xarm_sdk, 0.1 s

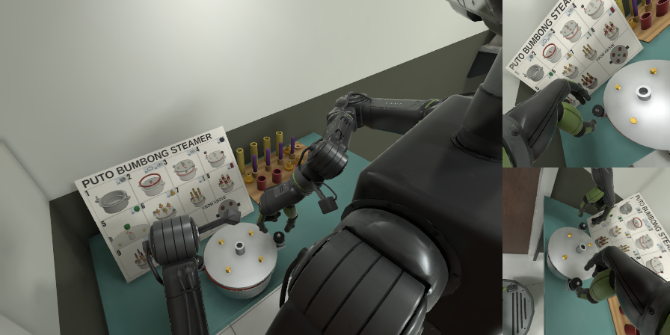R 289 68 958, 0 0 -100, 65 76 0, 24, tips 15 20 125, 15 74 125, 7 44 74, -10 41 66, -21 39 59. L 373 262 958, 0 0 -100, -97 25 0, 41, tips 15 -19 124, 24 -75 125, 7 -75 125, -10 -40 66, -21 -39 60. Base. Camera 11 356 1470, 61 -49 -62, -66 -75 -6
right.set_servo_cartesian([289.2, 67.5, 958.1, -179.8, 0.0, 139.3])
right.set_gripper_position(216)
right.move_thumb(14.7, 19.6, 124.8)
right.move_index(15.0, 74.3, 125.5)
right.move_middle(6.7, 43.6, 74.4)
right.move_ring(-10.2, 40.5, 65.9)
right.move_little(-20.7, 39.4, 59.5)
left.set_servo_cartesian([372.8, 262.1, 957.7, 179.8, 0.0, -104.2])
left.set_gripper_position(361)
left.move_thumb(14.5, -19.1, 124.0)
left.move_index(24.1, -75.0, 124.8)
left.move_middle(6.8, -74.8, 125.1)
left.move_ring(-9.7, -40.5, 66.2)
left.move_little(-20.8, -38.8, 60.0)
base.move(0.0, 0.0, 0.0)

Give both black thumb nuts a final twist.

right.set_servo_cartesian([287.4, 62.7, 952.1, -179.7, 0.1, 139.3])
right.set_gripper_position(214)
right.move_thumb(14.9, 20.2, 124.8)
right.move_index(15.0, 74.4, 125.4)
right.move_middle(6.6, 43.6, 74.5)
right.move_ring(-10.4, 40.6, 65.9)
right.move_little(-20.3, 39.4, 59.5)
left.set_servo_cartesian([372.5, 255.9, 952.5, 179.8, 0.0, -104.3])
left.set_gripper_position(360)
left.move_thumb(14.7, -19.6, 124.0)
left.move_index(24.0, -74.3, 124.7)
left.move_little(-20.7, -38.8, 60.0)
base.move(0.0, -0.1, 0.0)
